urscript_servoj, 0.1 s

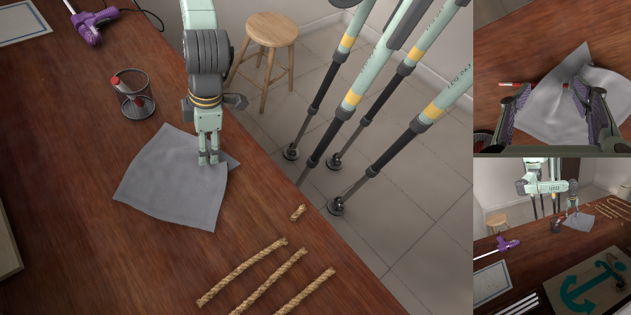R joints -4 92 -88 106 -88 88 -92, 488 424 776, -1 5 -100, -38 92 5, 73. Torso joints 580. Camera 409 791 1312, 0 -54 -84, -98 -16 10
servoj([-0.0782, 1.6103, -1.5437, 1.8430, -1.5281, 1.5394, -1.6089])
rq_move(100)
set_torso([0.580])

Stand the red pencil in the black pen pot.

servoj([-0.0866, 1.6095, -1.5456, 1.8359, -1.5295, 1.5382, -1.6077])
rq_move(121)
